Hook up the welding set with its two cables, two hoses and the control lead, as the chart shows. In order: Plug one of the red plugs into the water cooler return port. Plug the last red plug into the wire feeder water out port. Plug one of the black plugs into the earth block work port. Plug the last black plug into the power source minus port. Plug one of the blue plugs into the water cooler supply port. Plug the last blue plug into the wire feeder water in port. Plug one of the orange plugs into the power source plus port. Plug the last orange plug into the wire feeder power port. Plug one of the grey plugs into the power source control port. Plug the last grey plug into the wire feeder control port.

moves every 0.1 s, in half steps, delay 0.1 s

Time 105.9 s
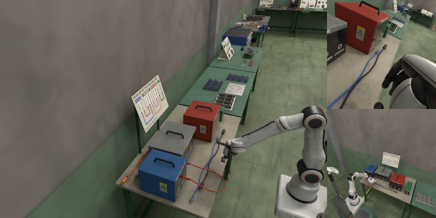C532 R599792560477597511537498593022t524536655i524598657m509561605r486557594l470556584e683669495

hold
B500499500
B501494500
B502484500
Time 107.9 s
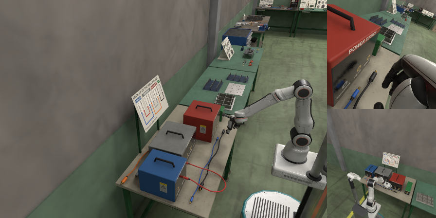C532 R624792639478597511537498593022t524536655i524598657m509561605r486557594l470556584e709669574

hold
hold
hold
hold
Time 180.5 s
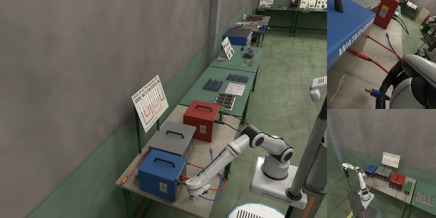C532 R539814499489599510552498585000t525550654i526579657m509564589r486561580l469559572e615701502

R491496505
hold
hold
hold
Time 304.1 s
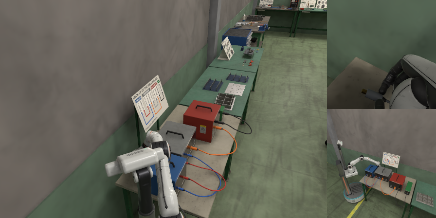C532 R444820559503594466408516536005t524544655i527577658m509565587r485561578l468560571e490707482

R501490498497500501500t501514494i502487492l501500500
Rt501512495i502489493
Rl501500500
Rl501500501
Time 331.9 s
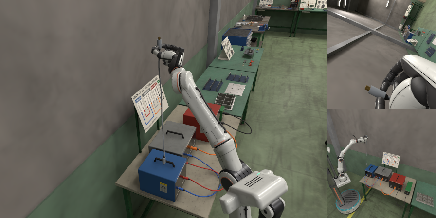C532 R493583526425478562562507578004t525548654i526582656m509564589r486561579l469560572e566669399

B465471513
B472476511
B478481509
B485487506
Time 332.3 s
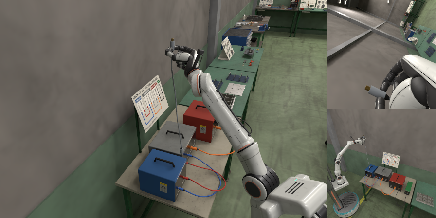C532 R507583518422478559559507581004t525548654i526582656m509564589r486561579l469560572e585669394

B492494503
B498497501
B500496502
R502500501500502500500 B500491504
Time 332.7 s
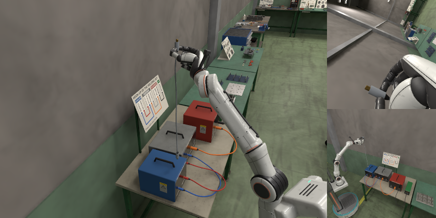C532 R510583516421478558558507581004t525548654i526582656m509564589r486561579l469560572e590669393

B500486506
B500481507
B499476509
B499472511
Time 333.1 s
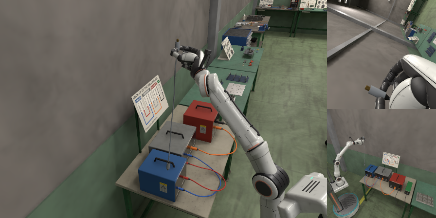C532 R512583518421478557557507582004t525548654i526582656m509564589r486561579l469560572e593669396

B499468514
B500464515
B500459517
B499456518
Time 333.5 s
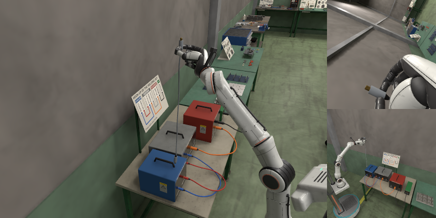C532 R516583523419478554554507584004t525548654i526582656m509564589r486561579l469560572e603669405

B499452520
B499448521
R504498502 B499445523
B499442524
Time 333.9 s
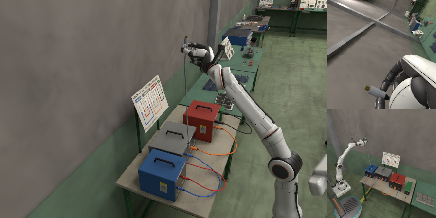C532 R523583531416478549549507587004t525548654i526582656m509564589r486561579l469560572e616669418

B500439525
B500436526
B499434527
B499432528
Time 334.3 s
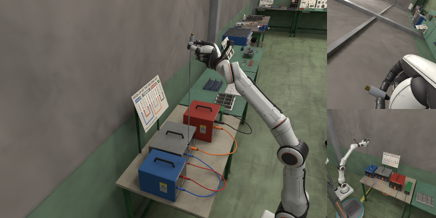C532 R530583541412478543542507590004t525548654i526582656m509564589r486561579l469560572e632669436

B500429529
B500428530
B499427530
B499426530
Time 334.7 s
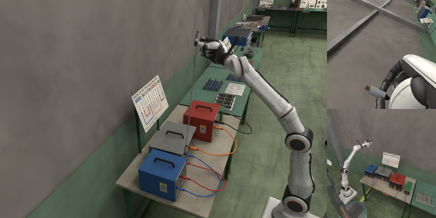C532 R538583554409478535534507594004t525548654i526582656m509564589r486561579l469560572e649669457

B500425531
B500425531
B500425531
B500424531
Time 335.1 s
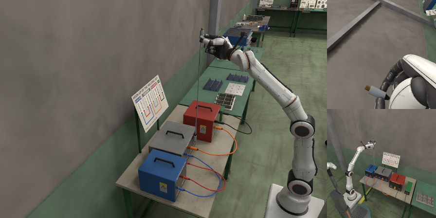C532 R545583568406478526525507596004t525548654i526582656m509564589r486561579l469560572e664669482

B500425531
B499426531
B499427530
B499429529
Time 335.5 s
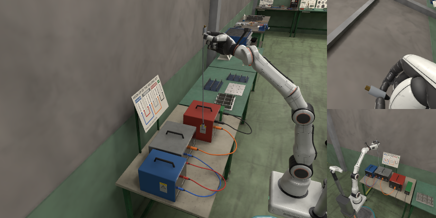C532 R551583583404478517516507598004t525548654i526582656m509564589r486561579l469560572e677669509

B500430529
B500432528
B500434527
B499436526
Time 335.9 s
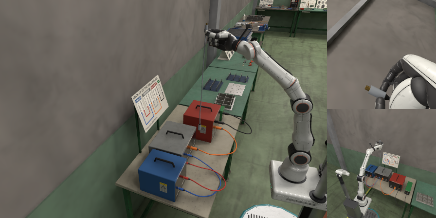C532 R555583597403478509507507599004t525548654i526582656m509564589r486561579l469560572e688669534

B499439525
B499442524
B500446523
B500448522
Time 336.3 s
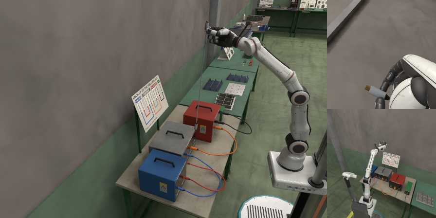C532 R558583610402478501500507600004t525548654i526582656m509564589r486561579l469560572e695669557

B499452519
B499456518
B499460517
B499465515
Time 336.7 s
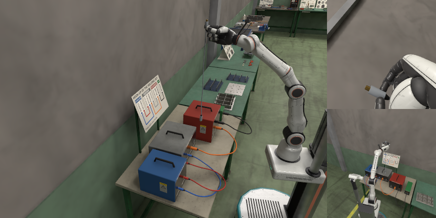C532 R559583620403478495494507600004t525548654i526582656m509564589r486561579l469560572e699669576

B499469513
B500473511
B500477509
B499482507
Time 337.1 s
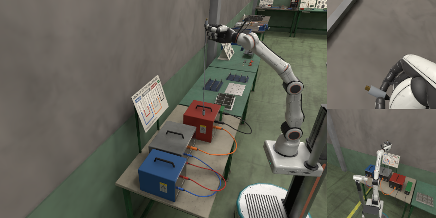C532 R560583627403478491490507599004t525548654i526582656m509564589r486561579l469560572e701669588

B499487506
B500491504
hold
hold
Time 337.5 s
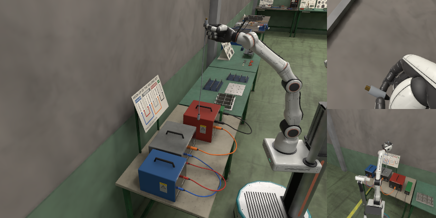C532 R560583630403478490488507599004t525548654i526582656m509564589r486561579l469560572e702669594

hold
hold
hold
hold
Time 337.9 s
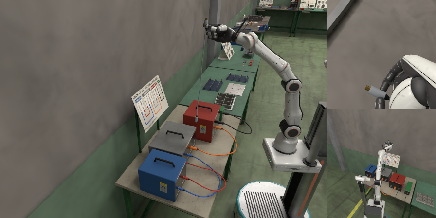C532 R559583630403478490488507599004t525548654i526582656m509564589r486561579l469560572e702669594

hold
hold
hold
hold
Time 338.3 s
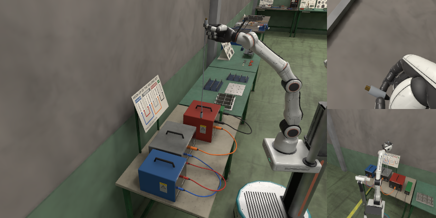C532 R559583630403478490488507599004t525548654i526582656m509564589r486561579l469560572e702669594

hold
hold
hold
hold
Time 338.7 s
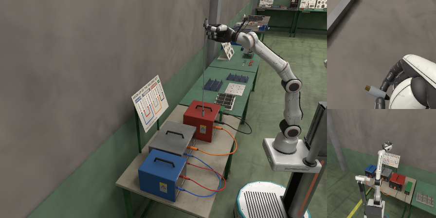C532 R559583630403478490488507599004t525548654i526582656m509564589r486561579l469560572e702669594

hold
hold
hold
hold
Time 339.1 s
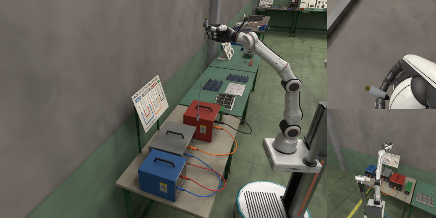C532 R559583630403478490488507599004t525548654i526582656m509564589r486561579l469560572e702669594

hold
hold
hold
hold
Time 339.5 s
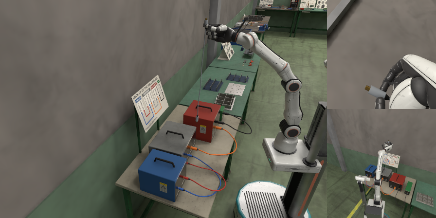C532 R559583630403478490488507599004t525548654i526582656m509564589r486561579l469560572e702669594

hold
hold
hold
hold
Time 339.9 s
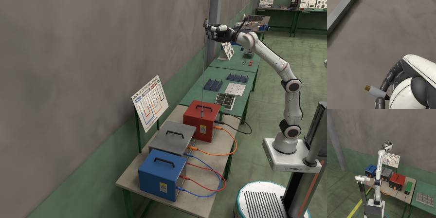C532 R559583630403478490488507599004t525548654i526582656m509564589r486561579l469560572e702669594

hold
hold
hold
hold
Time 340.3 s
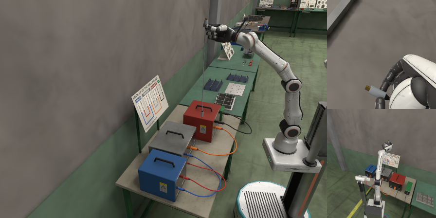C532 R559583630403478490488507599004t525548654i526582656m509564589r486561579l469560572e702669594

hold
hold
hold
hold
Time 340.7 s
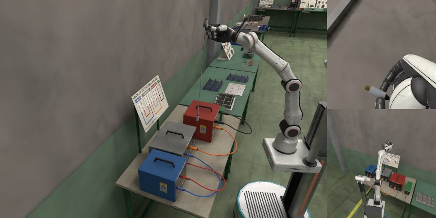C532 R559583630403478490488507599004t525548654i526582656m509564589r486561579l469560572e702669594

hold
hold
hold
hold
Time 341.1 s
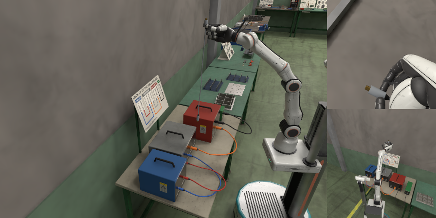C532 R559583630403478490488507599004t525548654i526582656m509564589r486561579l469560572e702669594

hold
hold
hold
hold
